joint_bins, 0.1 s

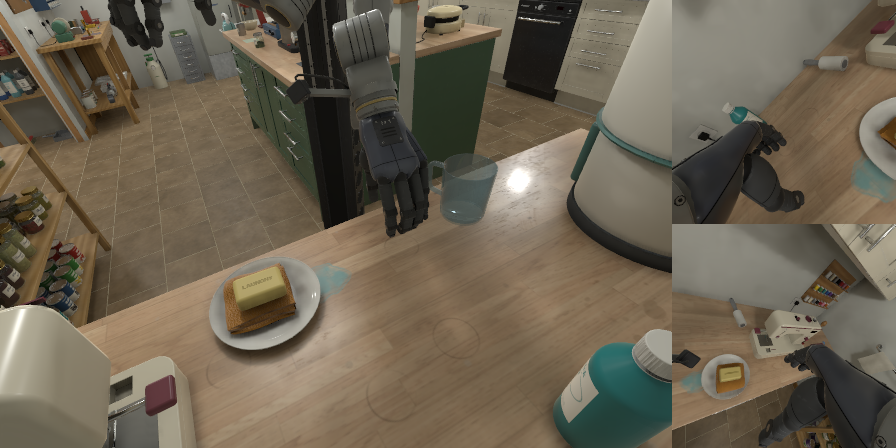R joints -65 82 40 78 -66 -98 0, 518 62 426, 0 0 -100, 100 0 0, 96, tips 15 -12 123, 21 106 124, 4 106 125, -13 107 122, -28 104 102. L joints 7 27 4 97 -16 -90 18, 532 331 171, -1 0 -100, -82 -57 0, 70, tips 15 -4 124, 21 -89 125, 4 -89 125, -12 -90 122, -27 -92 108. Torso joints 759. Camera 917 421 487, -70 -31 -65, -33 94 -10

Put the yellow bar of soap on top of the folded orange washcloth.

done
